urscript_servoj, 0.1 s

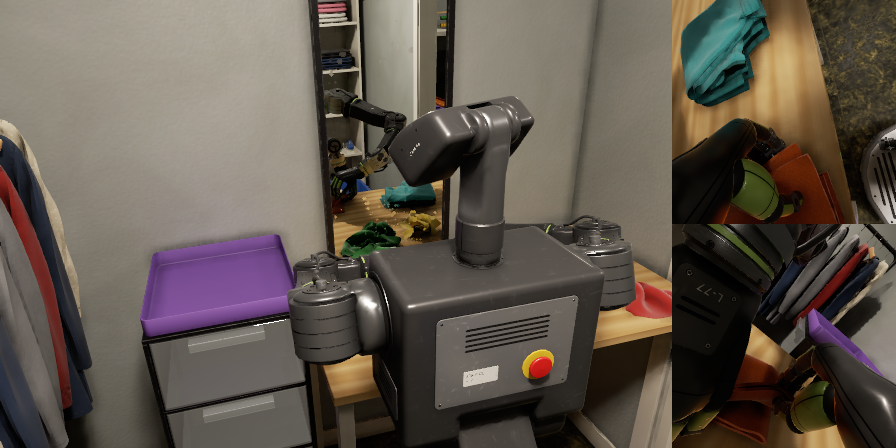R joints 71 41 -86 77 138 -58 -85, 487 -92 871, -4 37 -93, -11 92 37, 3, tips 16 41 123, 21 58 125, 4 59 125, -12 53 122, -27 55 109. L joints 72 -3 -92 86 65 -74 27, 360 -139 824, -16 33 -93, -41 84 37, 40, tips 15 -19 125, 21 -74 125, 4 -74 125, -13 -75 122, -27 -77 110. Torso joints 405. Base. Camera -564 313 1580, 90 -18 -40, -22 -97 -6
servoj([1.2310, 0.7163, -1.5049, 1.3434, 2.4138, -1.0135, -1.4883]) # right
rq_move(248) # right
set_thumb([0.016, 0.041, 0.123]) # right
set_index([0.021, 0.058, 0.125]) # right
set_middle([0.004, 0.059, 0.125]) # right
set_ring([-0.012, 0.053, 0.122]) # right
set_little([-0.027, 0.055, 0.109]) # right
servoj([1.2532, -0.0476, -1.6100, 1.5090, 1.1293, -1.2899, 0.4705]) # left
rq_move(149) # left
set_thumb([0.015, -0.019, 0.125]) # left
set_index([0.021, -0.074, 0.125]) # left
set_middle([0.004, -0.074, 0.125]) # left
set_ring([-0.013, -0.075, 0.122]) # left
set_little([-0.027, -0.077, 0.110]) # left
set_torso([0.405])
set_base([0.000, 0.000, 0.0000])

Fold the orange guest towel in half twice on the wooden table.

servoj([1.2304, 0.7154, -1.5042, 1.3405, 2.4143, -1.0151, -1.4896]) # right
rq_move(255) # right
set_thumb([0.016, 0.051, 0.118]) # right
set_index([0.020, 0.049, 0.122]) # right
set_middle([0.004, 0.054, 0.123]) # right
set_ring([-0.012, 0.054, 0.122]) # right
servoj([1.2522, -0.0453, -1.6119, 1.5109, 1.1303, -1.2928, 0.4706]) # left
rq_move(148) # left
set_thumb([0.015, -0.018, 0.125]) # left
set_index([0.021, -0.075, 0.126]) # left
set_base([0.000, 0.000, 0.0001])
